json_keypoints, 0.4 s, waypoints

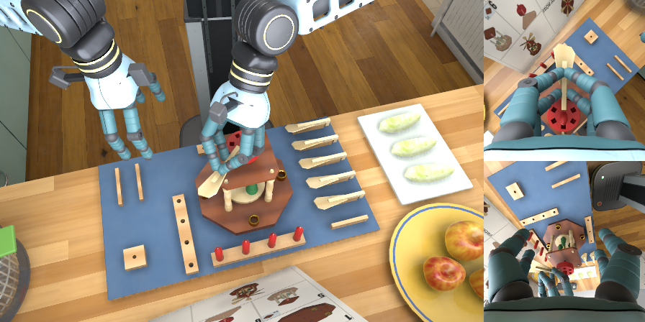R 509 -139 243, 3 18 -98, -99 14 0, 99, tips 19 -58 131, 19 58 131, -19 58 131, -19 -58 131. L 577 -8 218, 42 -30 -86, -57 -82 0, 0, tips 19 5 130, 19 -6 131, -19 -10 130, -19 10 130. Base. Camera 886 -4 738, -51 4 -86, 8 100 0
{"right": {"points": [505.4, -160.3, 361.0, 567.6, -147.8, 243.0, 449.8, -130.7, 242.8], "thumb": [18.9, -57.7, 130.7], "index": [18.6, 57.6, 131.2], "middle": [-18.6, 57.9, 131.2], "ring": [-18.6, -58.1, 131.2]}, "left": {"points": [526.7, 27.7, 320.7, 571.0, -16.1, 217.7, 582.5, 0.3, 217.6], "thumb": [18.6, 5.4, 130.4], "index": [18.6, -5.8, 130.9], "middle": [-18.6, -9.8, 129.9], "ring": [-18.6, 9.7, 130.0]}, "base": [0.0, 0.0, 0.000]}

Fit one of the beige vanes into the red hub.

{"right": {"points": [505.4, -160.2, 361.0, 567.5, -147.7, 243.1, 449.9, -130.7, 242.8], "thumb": [18.9, -57.8, 130.7], "index": [18.6, 57.0, 131.2], "middle": [-18.6, 57.5, 131.2], "ring": [-18.6, -57.6, 131.2]}, "left": {"points": [528.0, 27.3, 316.3, 572.3, -16.7, 213.4, 583.9, -0.2, 213.3], "thumb": [18.6, -1.8, 126.6], "index": [18.6, 6.1, 124.8], "middle": [-18.6, -0.6, 126.2], "ring": [-18.6, 1.2, 125.7]}}
